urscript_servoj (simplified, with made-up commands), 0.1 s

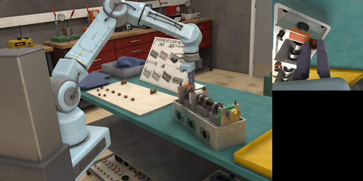R joints 11 49 -51 88 21 74 8, 488 -371 165, 0 0 -100, 98 -18 0, 12. Torso joints 502. Base. Camera -688 -627 535, 87 39 -32, 38 -92 -9
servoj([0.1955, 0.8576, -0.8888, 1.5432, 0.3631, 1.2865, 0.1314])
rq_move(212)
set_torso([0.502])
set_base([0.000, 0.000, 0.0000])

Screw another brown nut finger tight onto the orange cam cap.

servoj([0.1719, 0.8882, -0.9523, 1.5437, 0.4145, 1.3140, 0.3215])
rq_move(254)
set_base([0.000, 0.000, 0.0003])
